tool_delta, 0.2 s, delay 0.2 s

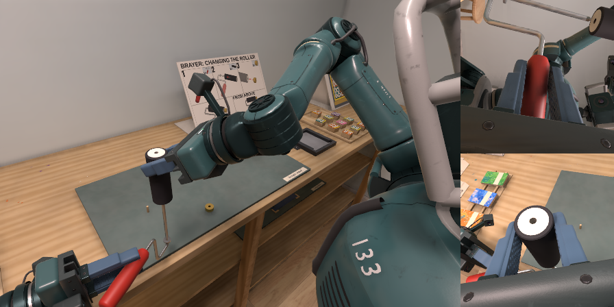R -103 250 347, -80 53 29, 34 0 94, 34. L -136 396 259, 85 -2 52, -3 -100 0, 24. Base. Camera 1301, 4 54 84, 100 -7 0

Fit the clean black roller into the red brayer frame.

R493499503500503500490 L500500500500500500485
